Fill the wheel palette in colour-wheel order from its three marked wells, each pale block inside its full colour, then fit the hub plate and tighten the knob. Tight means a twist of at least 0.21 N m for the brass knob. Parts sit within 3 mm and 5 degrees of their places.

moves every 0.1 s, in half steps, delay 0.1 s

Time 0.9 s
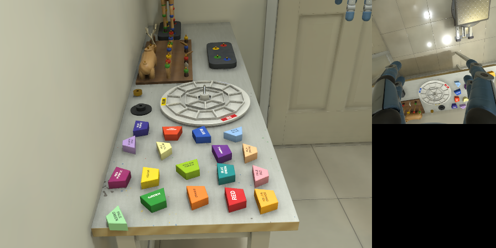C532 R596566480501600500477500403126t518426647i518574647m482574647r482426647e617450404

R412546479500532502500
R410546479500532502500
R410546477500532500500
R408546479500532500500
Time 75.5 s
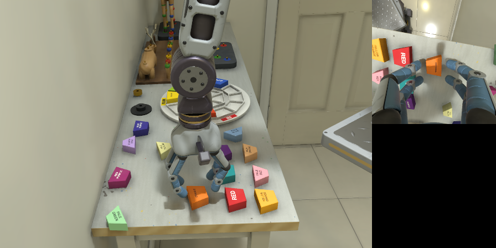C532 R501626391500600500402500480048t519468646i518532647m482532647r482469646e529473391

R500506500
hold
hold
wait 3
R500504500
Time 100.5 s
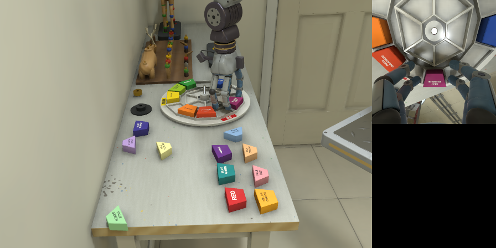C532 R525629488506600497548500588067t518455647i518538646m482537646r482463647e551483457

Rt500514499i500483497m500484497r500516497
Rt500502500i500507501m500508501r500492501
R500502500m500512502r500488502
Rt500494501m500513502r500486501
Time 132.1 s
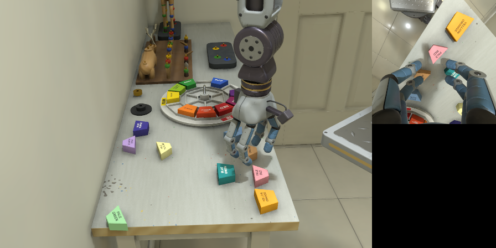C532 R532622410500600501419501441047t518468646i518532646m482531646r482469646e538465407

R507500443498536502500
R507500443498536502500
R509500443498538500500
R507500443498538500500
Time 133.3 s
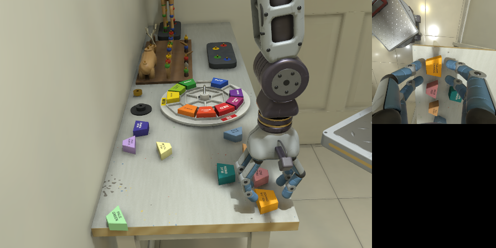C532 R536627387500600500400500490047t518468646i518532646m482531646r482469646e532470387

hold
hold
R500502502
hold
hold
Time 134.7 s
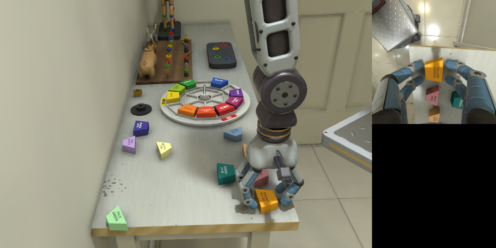C532 R536632387500600500400500491047t518468646i518532646m482531646r482469646e528475387

R498504500
hold
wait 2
Rt500503500i500497500m500497500r500503500
Rt500505500i500495500m500496500r500504500
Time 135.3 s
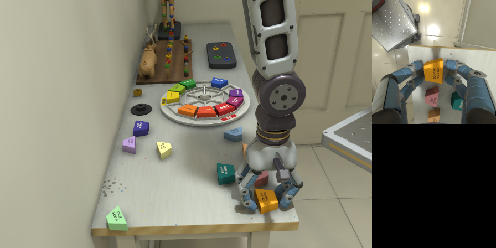C532 R536633387500600500400500491046t518469646i518531646m482531646r482469646e527476387

hold
Rt500505500i500495500m500496500r500504500
Rt500501500i500499500m500500501r500500501
Rt500504499i500494499m500495499r500505499
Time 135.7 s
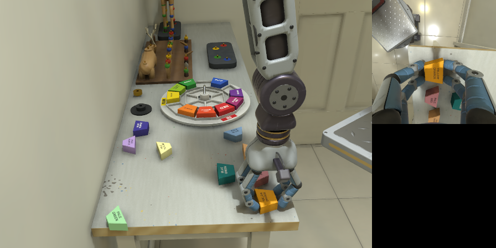C532 R536633387500600500400500491037t518474647i518526647m482527647r482473647e527476387

Rt500507498i500489497m500490497r500510497
Rt500509497i500487496m500487496r500513496
Rm500489497r500511497
Rt500508498m500490498
Rt500505499i500492498m500495499r500506499
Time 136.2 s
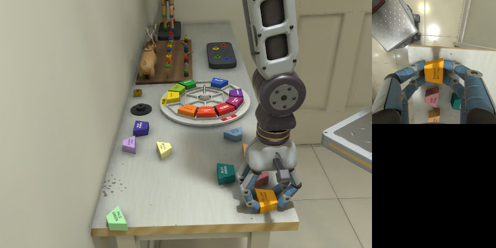C532 R536633387500600500400500491033t518475646i518525646m482524645r482475646e527476387

hold
hold
R502492500
R500482500
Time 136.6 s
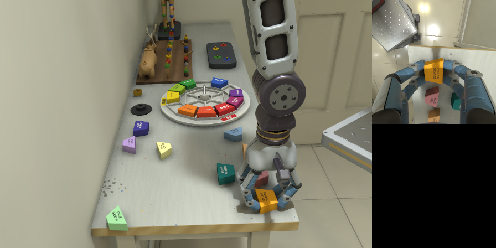C532 R536632387500600500400500491034t518475646i518525646m482524646r482475646e527475387

R500466502
R497456506
R491456517500498500500t500506498i500491498m500493498r500508498
R485464531500496498500t500507498i500490497m500492498r500510497
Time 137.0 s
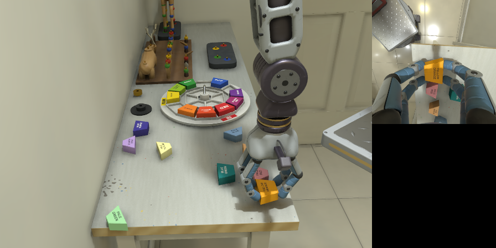C532 R535624389500600500400500491034t518475646i518525646m482524646r482475646e534467389

R474478554500492498500t500508498i500488497m500491498r500511497
R466492573500490500500
R459500584500488500500
R455500586500488500500
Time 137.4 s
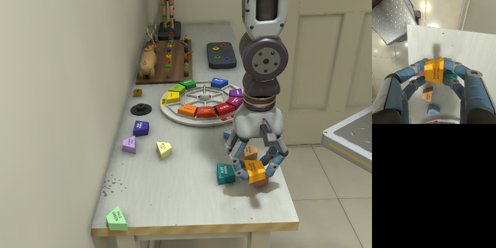C532 R529622403500600500401500484033t519475646i518525646m482524646r482475646e537465402

R453500588500488500500
R453498592500488500500
R456498594500488500500
R458498594500486500500
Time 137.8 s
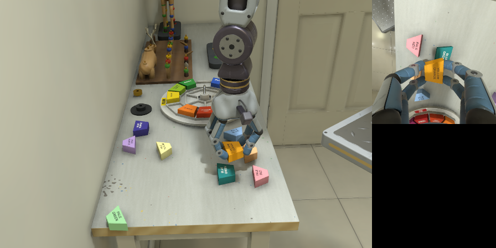C532 R519622421501600500403500476033t519475646i518525646m482524646r482476646e538467415

R456498594500486500500
R454498594502488502500
R453500592502488502500
R453502592500488500500
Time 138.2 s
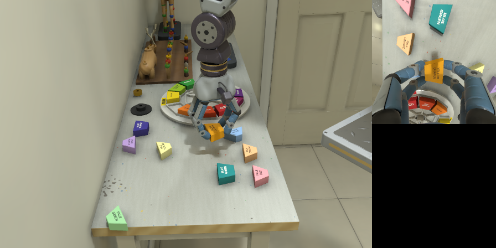C532 R510622441500600500406500467033t519475646i518525646m482524646r482476646e540470426

R451500592500488500500
R451498590502488500500
R453498588502488500500
R457500588500488500500
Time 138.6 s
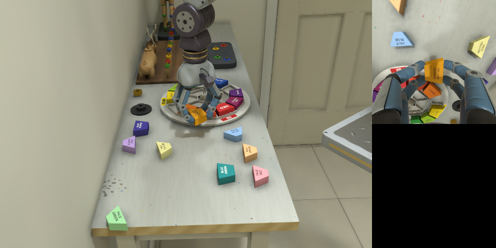C532 R500621460501600500409501458033t519475646i518525646m482524646r482476646e539477436

R455500590500488500500
R455498590502488502500
R461500582502488502500
R468502569500490500500
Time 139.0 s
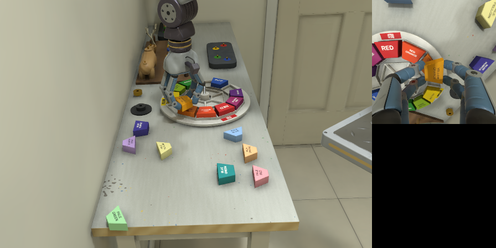C532 R491621478500600500413500451033t519475646i518525646m482524646r482476646e538485444

R476512548500494500500
R484520527
R493522511
R498518504
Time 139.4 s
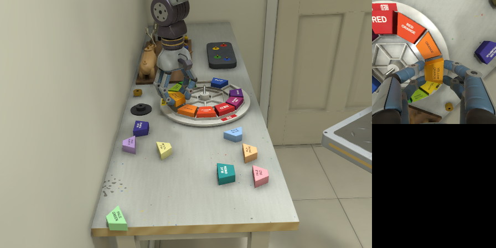C532 R487625485500600500414500448033t519475646i518525646m482524646r482476646e537491448

R502512500
hold
R500502500
R498500500500498500500
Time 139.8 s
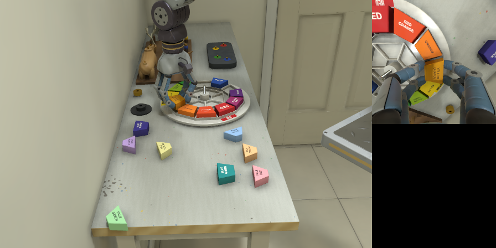C532 R487626485500600500414500448033t519475646i518525646m482524646r482476646e537492448

hold
R500498500
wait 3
R500502500
R500506500
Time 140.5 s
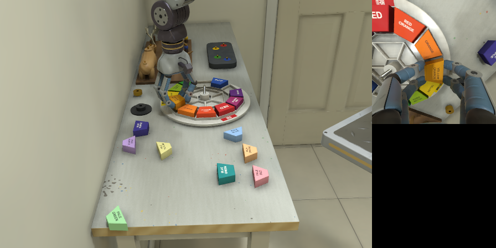C532 R487626485500600500415500448033t519475646i518525646m482524646r482476646e536492448

R500510500
R502512500
R502510500502502500500
R500510500
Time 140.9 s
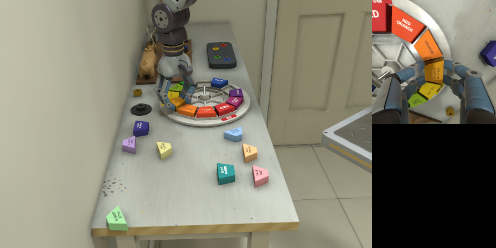C532 R487629485500600500415501448033t519475646i518525646m482524646r482476646e536494448

R500506500500500500500
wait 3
Rt500504499i500494498m500495499r500505499
Rt500499500i500499500m500499500r500501500
Ri500501500m500501500r500499500
Rt500499500
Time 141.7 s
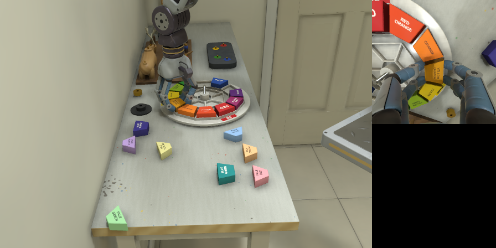C532 R487629485500600500415501448036t519474646i518526646m482525646r482475646e536494449

Rt500499500i500501500m500501500r500499500
Rt500499500i500501500m500501500r500499500
Rt500496500i500505500m500505500r500495500
Rt500495500r500495500
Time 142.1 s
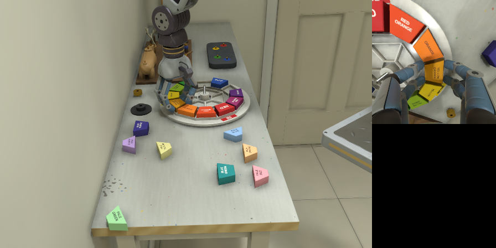C532 R487629485500600500415501448040t519472646i518528646m482527646r482473646e536494449

Rm500504500
hold
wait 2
R500490500
R502478500
